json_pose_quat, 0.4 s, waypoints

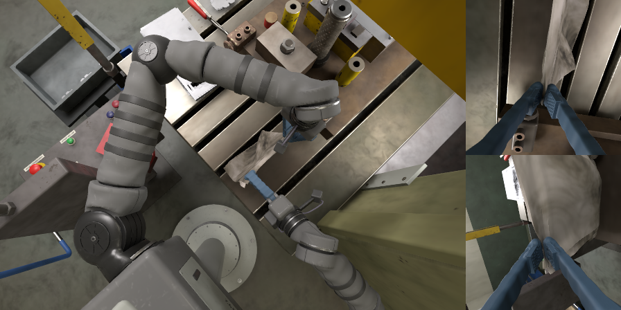R 353 132 194, 7 86 -51, 2 -51 -86, 2. L 516 146 204, 1 -1 -100, 0 100 -1, 3. Camera 259 110 947, 13 14 -98, 74 -68 0
{"right": {"position": [0.353, 0.132, 0.194], "rotation": [0.493, -0.869, 0.008, -0.036], "gripper": 0.002}, "left": {"position": [0.516, 0.146, 0.204], "rotation": [0.003, 0.000, 1.000, -0.005], "gripper": 0.003}}

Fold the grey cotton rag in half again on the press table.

{"right": {"position": [0.353, 0.067, 0.129], "rotation": [0.371, -0.928, 0.006, -0.031], "gripper": 0.005}, "left": {"position": [0.517, 0.080, 0.134], "rotation": [-0.020, 0.000, 1.000, -0.023], "gripper": 0.005}}
